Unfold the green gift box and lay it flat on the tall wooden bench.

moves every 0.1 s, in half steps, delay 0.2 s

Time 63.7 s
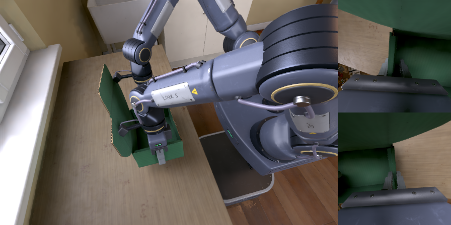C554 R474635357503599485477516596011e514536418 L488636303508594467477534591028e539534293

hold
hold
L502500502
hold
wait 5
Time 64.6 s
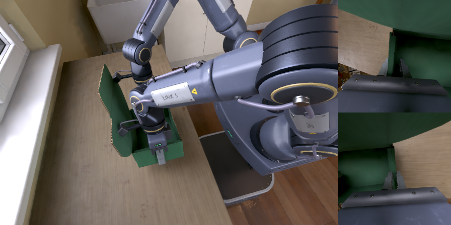C554 R474635357503599485477516596011e514536418 L487636303508594467477534591032e539534293

L502500500500500498507
hold
L502498498500500500507
hold
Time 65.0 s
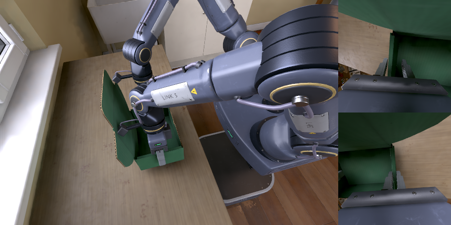C554 R475635356503599485477515596010e514536418 L487636303509594467477534591040e539534293

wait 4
L502500498
hold
hold
hold
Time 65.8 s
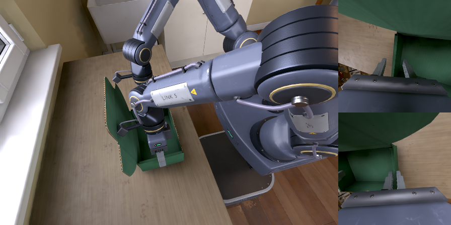C554 R475635356503599485477515596010e514536418 L488636303508594467477534591047e539534293

L502498500500500500481
L500500500
hold
hold
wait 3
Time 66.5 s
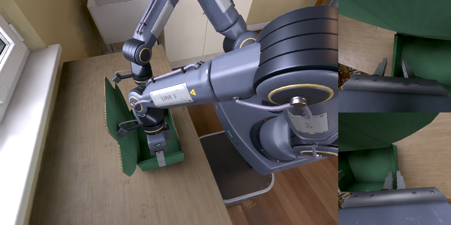C554 R475635356503599485477515596010e514536418 L487636303509594467477534591029e539534293

hold
L502498500500500500472
hold
hold
hold
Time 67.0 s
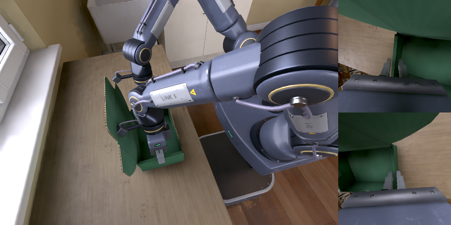C554 R475635356503599485477515596010e514536418 L487636303509594467477534591012e539534293

L502500498504500501500
L502500498510500502500
L504498499516500504500
L504498501521500505500
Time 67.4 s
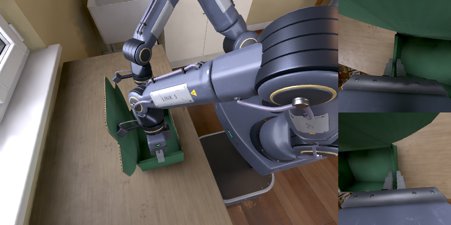C554 R475635357503599485477516596010e514536418 L487636303508595470477531592010e540534291

L502498500525500506500
L502498500525500506500
L502498498523500505500
L504498501525500508500
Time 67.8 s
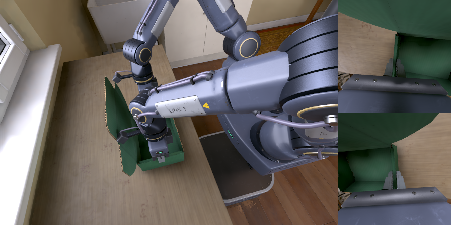C554 R475635357503599485477516596010e514536418 L487636303503599488476513596008e545532283

L502498500525500508500
L502496502527500506500
L502496502527500506500
L500496502529500507500
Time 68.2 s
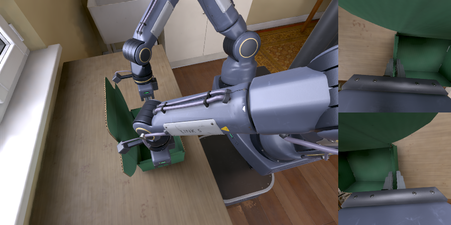C554 R475635356503599485477516596010e514536418 L487636303498600506476494597008e549532275

R502500500500500500500 L500496502529500507500
L502496502529500507500
L502496500523500505500
L502496500
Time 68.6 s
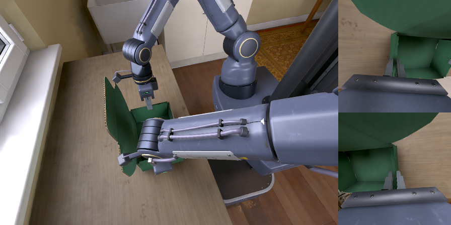C554 R475635357503599485477516596010e514536418 L487635303494597525477474594009e553534267

hold
hold
hold
R506500501496500499504 L507498504504500501504e505506489
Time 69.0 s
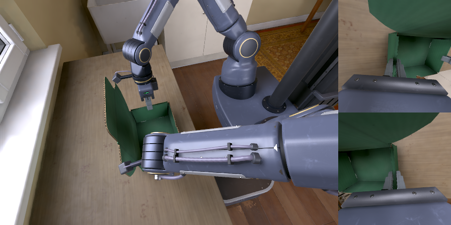C554 R475635356503599485477515596010e514536418 L487635303492594532477467592009e554535265

R512500503492500498500 L513498505506500501500
R518498502488500497500 L519496506506502501500
R520498502486500497500 L521496507506502501500
R520498502484500496500 L521498507508500502500
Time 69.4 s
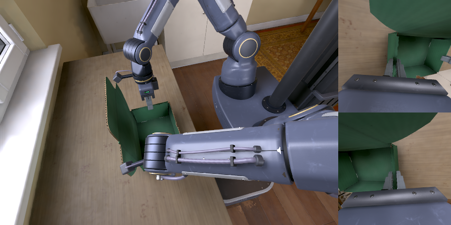C554 R476635357504598481477519595010e515536420 L489635303492594534477465591009e556535264

R522498503482500496500 L521500507508500502500
R522498503482502496500 L521500507508502502500
R522498503482500496500 L523500507508502502500
R521498505484500496500 L521498507506500501500
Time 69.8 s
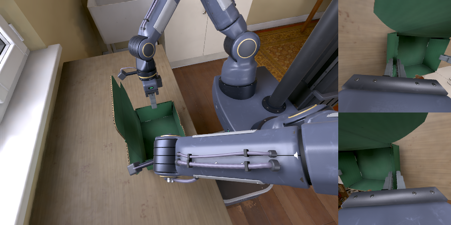C554 R480635358507595471477530593010e518536426 L493635304491592537478462590009e559534262

R521498505484500496500 L521498507506500501500
R518498504486500497504 L519498506506500501504
R514498503490500498500 L516498504506500501500
R508498500494502499500
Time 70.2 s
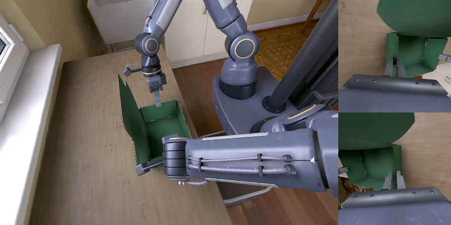C554 R484635359509592461478540589011e520536432 L497635306490591541478458588009e562533261

hold
hold
hold
hold
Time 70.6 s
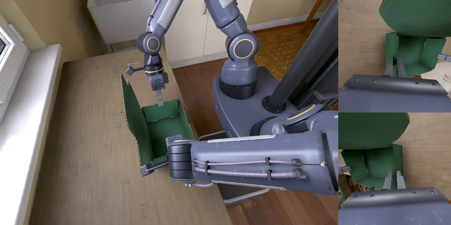C554 R486635359510590458478543588011e520536433 L498635306489590542478457588010e563533261

R502498500484500496507 L504498501516502504507
R503498503471500493500 L504498499527502506500
R501498504467500493500 L504498499533500507500
R501496504469500491500 L503498497531500507500
R501496506471502491507 L503498495529500507507
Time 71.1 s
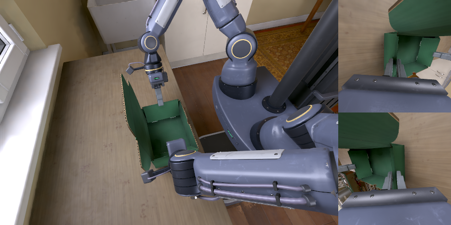C554 R486635360514582444480557579012e520541440 L499635306486582556480443579010e565537254

R500496508473502494500 L502496492529500507500
R498496510475500494507 L504498491525500506507
R497498512477500495500 L505498489521500505500
R499500514479502495500 L505500487520500504500
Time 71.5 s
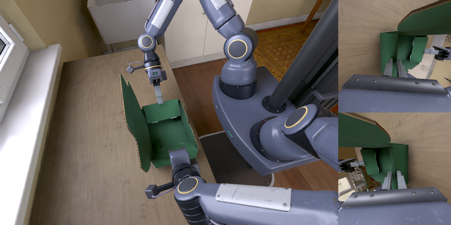C554 R485634360518568429484574566013e518550450 L499634305483567572484426565011e568545245

R499504512482502496507 L503500486520500504500
R500502510484500496507 L503500486518500504500
R497502512486500497500 L505502489514500503500
R500500508 L504502493
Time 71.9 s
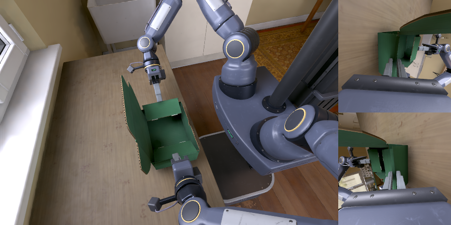C554 R485634363519556419487583555010e518558458 L500634302480555581487417554012e570552238

R502500502498500500507
hold
R502500500500500500507
hold
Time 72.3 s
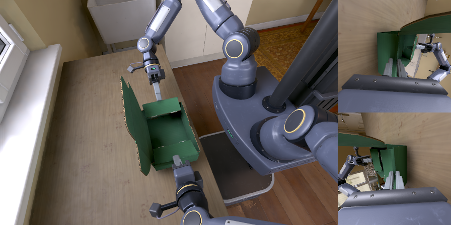C554 R484634364520553417488585552006e518561459 L500634301480553583487415551012e571554237

R502500498500500500507
R502498498500500500507
R502500498500500500507
R502500500500500502490
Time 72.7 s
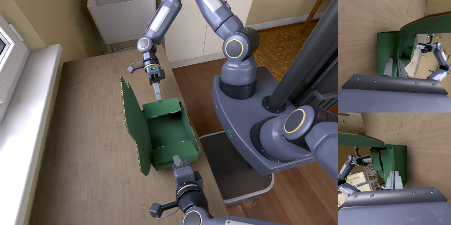C554 R484634364520553417488585551000e518561460 L500634301480553583487415551012e571554237

hold
hold
R502498498500500500530 L502502498500500500518
hold
hold
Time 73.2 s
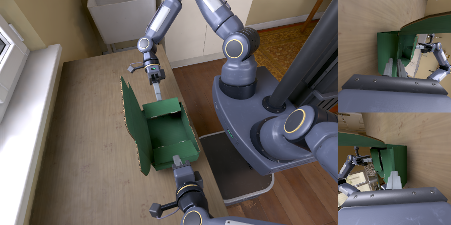C554 R484635364519553417487585551000e518561460 L500634301480553583487415551012e571554237

hold
R500500500
L502500502
hold
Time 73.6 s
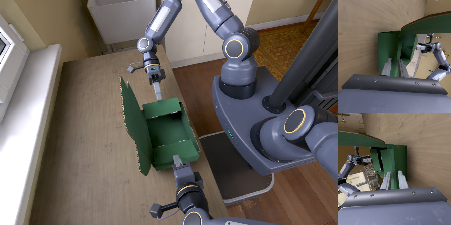C554 R484635364519553417487585551030e518561460 L500634301480552583487415551030e571555237

R504500499 L504500499
R505500495 L505502495
R503502495 L506504491
R503506495 L507504487
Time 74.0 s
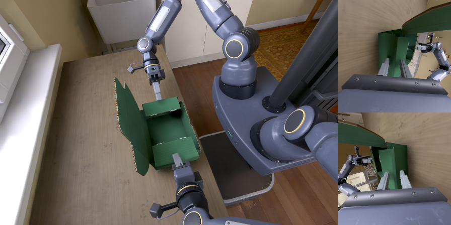C554 R485635364519553417487585551030e518561460 L500635301480553583487415551030e571555237

R503508497 L507504485
R502508498498498500500 L505506485502500500500
R502506502496500499500 L505506485504500501500
R501506506495500497500 L504506482506500501500
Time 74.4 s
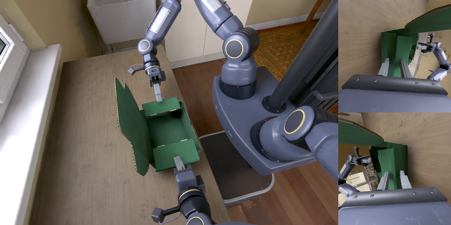C554 R485636362520552417487585551030e517563460 L501636298480552583487415551030e572555236

R499508512494500499500 L504506482508500502500
R498510516492500498500 L504508484508500502500
R498514518492500498500 L505510487507500504500
R498516518494500499500 L505512485507500504500
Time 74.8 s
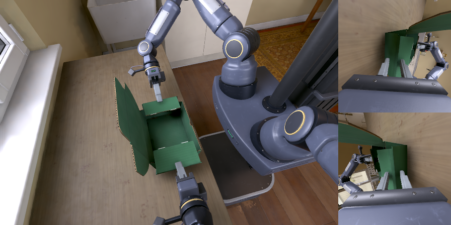C554 R485637364521548414488588546031e517567462 L502637294479548585488412546030e573559233

R498516516496500499500 L505510485506500501500
R499514512498500500500 L505508489506500501500
R500512508498502500500 L504506493504500501500
R501510504 L503504497504500501500
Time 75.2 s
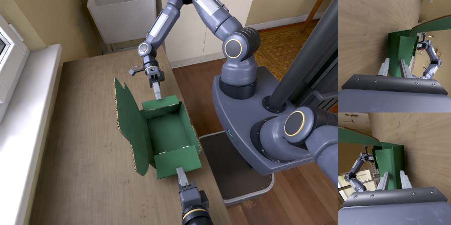C554 R484639367522542412490591540031e518572465 L503639291479543588490410542030e574564230

R502508500500500500500
L502500500
hold
hold
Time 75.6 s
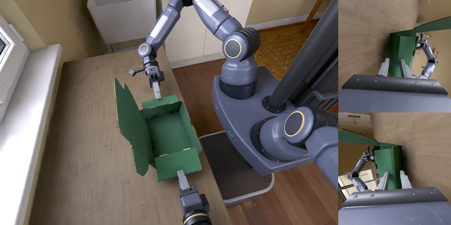C554 R483639369522539411490592538031e518573466 L503640290478540589490409539030e575566230

R503500505512500503503e504478493 L503492495490500498503
R501492513523500505497 L505486487480500496500
R502482519529500507500 L508478483473500494500
R501476525531500507497 L511474480469500493497
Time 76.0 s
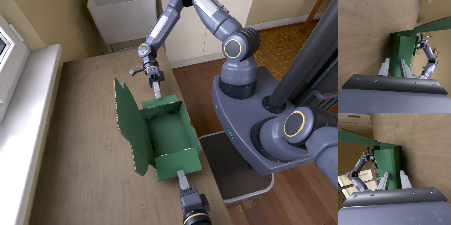C554 R483639369521544413490590543030e519568465 L503640289479545587489411544030e575561232

R502474529533500508497 L515472479469500493500
R502474527531500507500 L517474477469500493500
R505476524527500506500 L515476479473500494500
R505478522523500505497 L512478482477500495497
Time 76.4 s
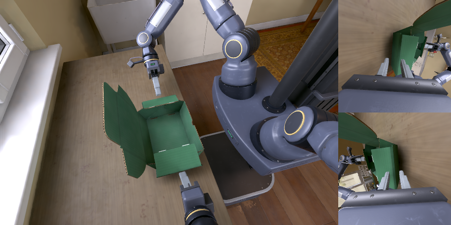C554 R483634375518564425485577562027e525551457 L506634285482564575485423562029e578545242

R503488513514500503500 L508488490
R501496504 L505496497496500499500
hold
L500498500
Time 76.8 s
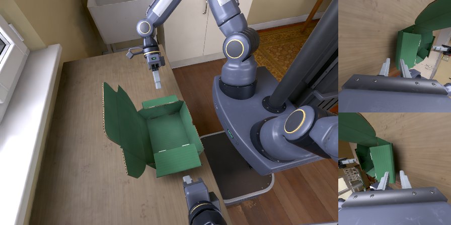C554 R484631378516574435483567572028e528544453 L508631282484574565482433572026e579540247

hold
hold
hold
B496500500
B485500500
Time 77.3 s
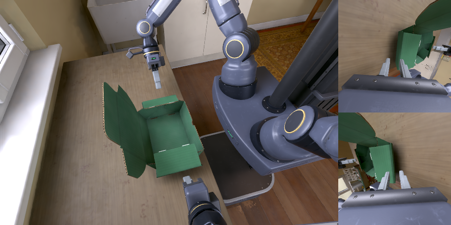C554 R484631378516574435483567572027e528544453 L508631282484574565482433572026e579540247

B471500500
B457500500
B448500500
B444500500
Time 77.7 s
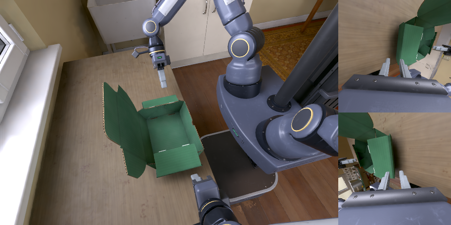C554 R495631381516574435483567572027e540544456 L519631284484574565482433572026e591539250

B444500500
B451500500
B459500500
B474500500
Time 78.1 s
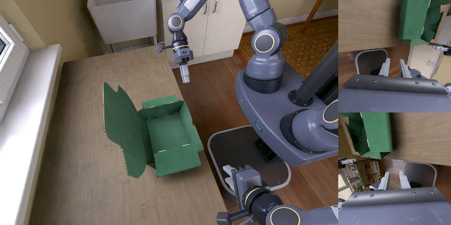C554 R518631386516574435483567572027e563544461 L542631290484574565482433572026e613540255

B489500500
hold
hold
hold
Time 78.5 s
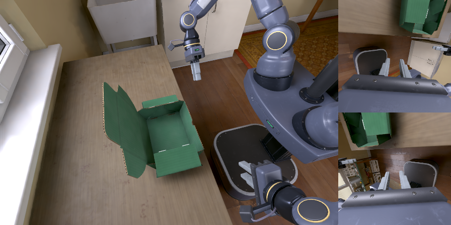C554 R524631388516574435483567572027e569544463 L548631291484574565482433572026e620540257

hold
hold
hold
hold
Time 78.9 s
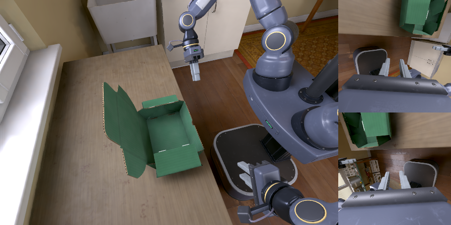C554 R524631388516574435483567572027e569544463 L548631291484574565482433572026e620540257

R496498499505504513503 L498498502488496509503
R490498498512506527500 L491498502477494519500
R492496500515508532500 L491496502472492522500
R490498500515508532497 L492498500473492521497
R488498499515508532500 L490498500472492522500
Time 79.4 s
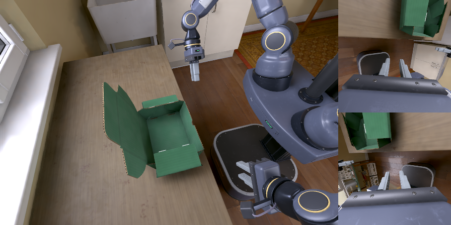C554 R523631387504579439477560576030e574539460 L547631291475579556485440579026e623535262

R488498497515508532500 L490498500472492522497
R490496498515508532497 L490498500472492522500
R490496500515508532500 L490496500472492522497
R490498500515508532500 L490496500473492521500
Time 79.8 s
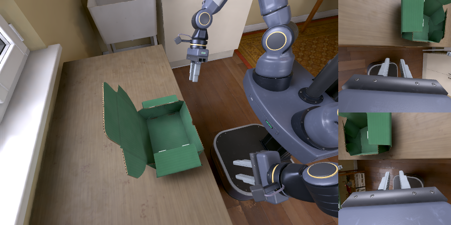C554 R520631387481584449469544584023e580532453 L544631291459584536489456589023e627529269

R492496500514508530500 L492498498475492519500
R494496501511506523500 L494498499480494516500
R496496501507504514500 L498498500487496511500
R498496500504502509503 L498496502490498508500
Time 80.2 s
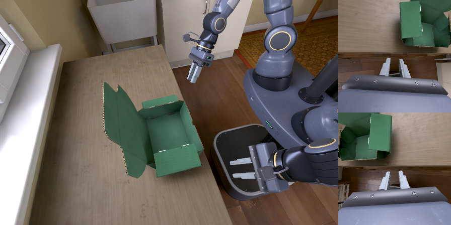C554 R518630387459582459466528590023e584526444 L542630291445582517489472595022e628526275

R500500498504502509500 L500498502492498506500
R500502500504502509500 L500498502493498505500
R500498500504502509497 L498498500492498506503
R500496500504502509500 L498496502492498508500
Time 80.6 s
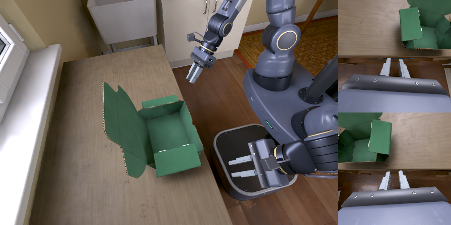C554 R517630386452579463465522591026e585523438 L541630291440579511488478597022e626524279

R500498498504502511500 L500496502490496508500
R498496502505504513500e508484436 L498496502490496508500
R496494501507504514497 L496496501488496510497
R496494499507504514500 L496496499488496509500
